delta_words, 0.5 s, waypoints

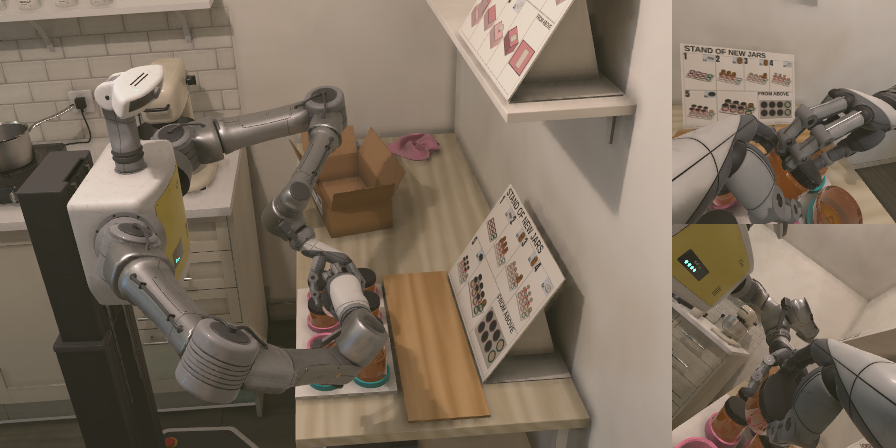R -49 926 1267, -9 70 71, -17 -71 68, 65, tips 13 13 134, 28 93 135, 9 97 136, -11 47 60. L -50 949 1295, 4 77 -64, -99 -3 -10, 64, tips 12 -12 134, 26 -92 136, 7 -91 137, -11 -47 61. Base. Camera 1101, -3 50 86, 100 5 0

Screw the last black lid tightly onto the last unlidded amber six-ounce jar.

R right 1 down 1 near 1 ccw 1 tipright 1 close 14t503536492i496481498m498476496r500500500 L left 3 up 28 away 26 ccw 1 tipright 2 open 8t499506500i500496500m500496500r500500501 B500500500
